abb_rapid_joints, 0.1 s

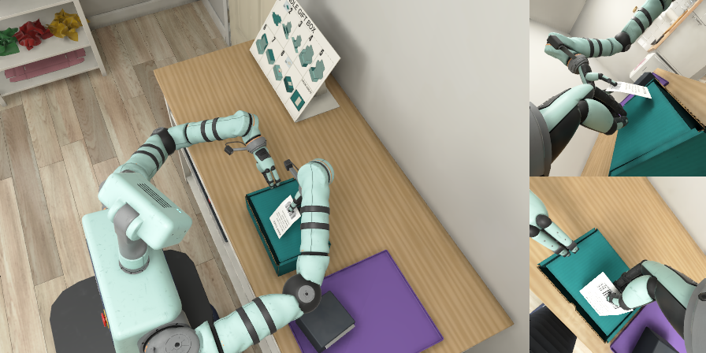R joints 99 22 -52 67 133 -132 109, 507 47 1022, -62 4 -78, 78 12 -61, 0, tips 13 33 104, 18 43 105, 4 41 105. L joints 42 56 -13 103 138 -77 -27, 495 165 984, 8 -53 -85, -13 84 -53, 0, tips 14 -34 102, 18 -44 104, 4 -47 104. Torso joints 194. Base. Camera 161 -500 2202, 23 49 -84, 91 -41 1
T_ROB_R: MoveAbsJ [99.4,21.7,-51.6,66.8,133.2,-132.3,109.0], vmax, fine, tool0;
T_ROB_R: g_MoveTo 0.0;
T_ROB_R: Set_thumb [13.0,33.0,104.0];
T_ROB_R: Set_index [17.8,43.3,104.7];
T_ROB_R: Set_middle [3.9,40.8,105.0];
T_ROB_L: MoveAbsJ [42.3,55.8,-12.7,103.0,137.8,-77.4,-26.8], vmax, fine, tool0;
T_ROB_L: g_MoveTo 0.0;
T_ROB_L: Set_thumb [13.6,-34.4,102.5];
T_ROB_L: Set_index [17.6,-44.3,103.8];
T_ROB_L: Set_middle [3.5,-46.9,103.9];
Set_torso [194.2];
Set_base [0.0,0.0,0.0];

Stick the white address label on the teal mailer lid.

T_ROB_R: MoveAbsJ [96.6,21.4,-50.1,67.9,130.2,-130.3,106.5], vmax, fine, tool0;
T_ROB_R: Set_thumb [13.7,40.0,101.1];
T_ROB_R: Set_index [17.5,40.6,103.7];
T_ROB_R: Set_middle [4.0,37.6,103.4];
T_ROB_L: MoveAbsJ [43.0,55.0,-13.6,103.2,136.7,-77.1,-26.7], vmax, fine, tool0;
T_ROB_L: Set_thumb [12.6,-29.4,104.5];
T_ROB_L: Set_index [17.6,-49.3,104.8];
T_ROB_L: Set_middle [3.5,-48.9,104.9];
Set_base [0.0,-0.1,0.0];
